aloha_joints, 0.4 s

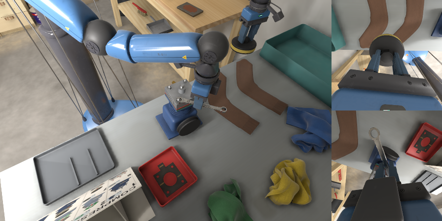R joints -12 43 61 1 -105 5, 658 -85 1076, -1 1 -100, 14 -99 -1, 16. L joints 8 49 56 0 -105 135, 688 301 1107, 0 -1 -100, -60 -80 0, 36. Torso joints 829. Base. Camera 760 -475 1589, -29 49 -82, 86 51 0
[0.137, 0.854, 0.985, 0.004, -1.839, 2.357, 0.38, -0.212, 0.759, 1.065, 0.017, -1.828, 0.080, 0.17, 0.829, 0.000, 0.000, 0.000]

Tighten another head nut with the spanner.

[0.131, 0.850, 0.997, 0.001, -1.846, 2.362, 0.00, -0.173, 0.745, 1.096, 0.000, -1.843, 0.327, 0.00, 0.829, 0.000, 0.000, 0.000]
